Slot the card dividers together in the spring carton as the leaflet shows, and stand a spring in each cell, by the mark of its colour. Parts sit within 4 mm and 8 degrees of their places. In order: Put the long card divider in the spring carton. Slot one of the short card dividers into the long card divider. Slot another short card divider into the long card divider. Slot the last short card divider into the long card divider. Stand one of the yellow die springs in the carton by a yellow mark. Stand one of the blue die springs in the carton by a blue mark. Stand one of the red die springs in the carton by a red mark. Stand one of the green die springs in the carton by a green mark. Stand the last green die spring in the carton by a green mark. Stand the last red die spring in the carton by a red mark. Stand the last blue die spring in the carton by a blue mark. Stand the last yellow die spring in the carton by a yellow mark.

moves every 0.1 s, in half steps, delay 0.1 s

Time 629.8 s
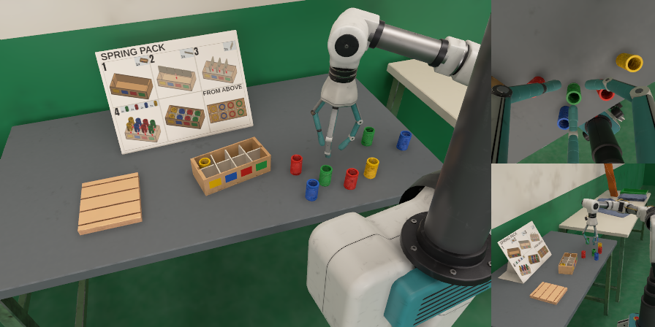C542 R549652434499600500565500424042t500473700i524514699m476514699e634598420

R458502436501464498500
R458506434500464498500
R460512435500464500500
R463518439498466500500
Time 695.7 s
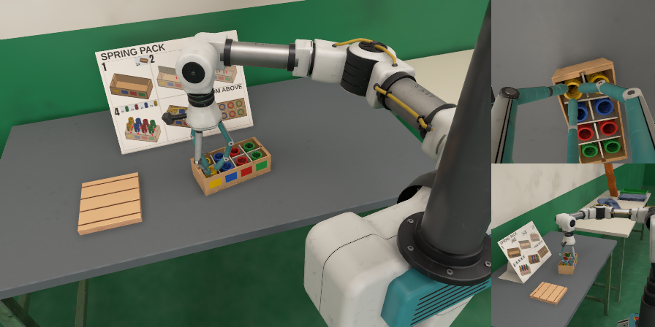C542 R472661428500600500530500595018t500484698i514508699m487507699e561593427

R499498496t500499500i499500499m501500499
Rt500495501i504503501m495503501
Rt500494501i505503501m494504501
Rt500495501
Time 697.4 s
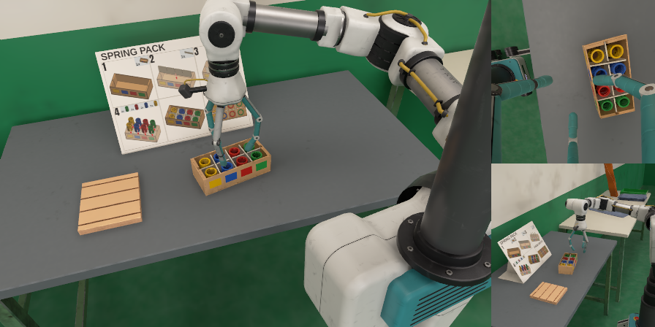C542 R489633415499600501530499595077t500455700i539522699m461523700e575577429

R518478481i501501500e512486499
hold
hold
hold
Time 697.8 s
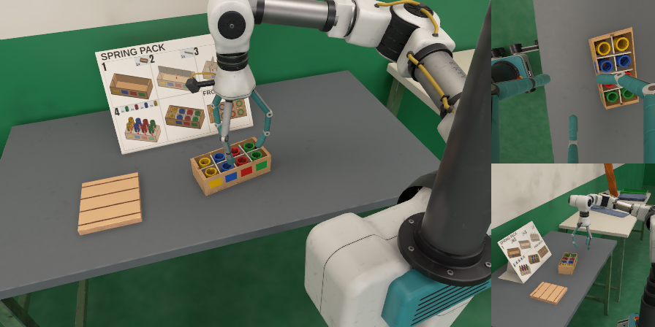C542 R491631413500600500530500595080t500454700i540523699m460523699e577574429

hold
hold
hold
hold
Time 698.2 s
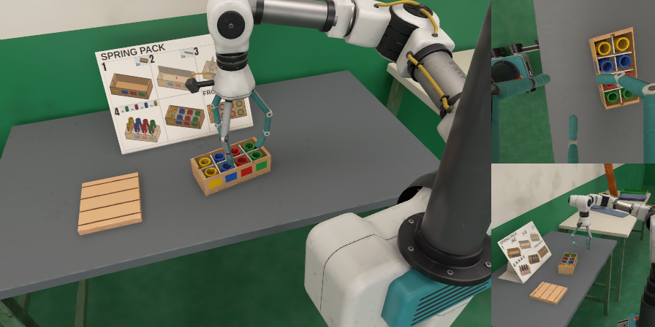C542 R491631412500600500530500595080t500454700i540523699m460523699e577574429

hold
hold
hold
hold
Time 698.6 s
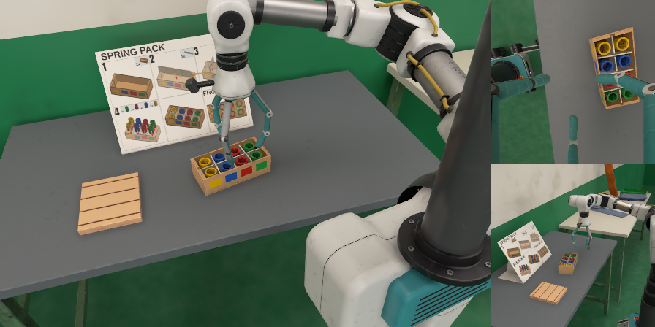C542 R491631412500600500530500595080t500454700i540523699m460523699e577574429

done
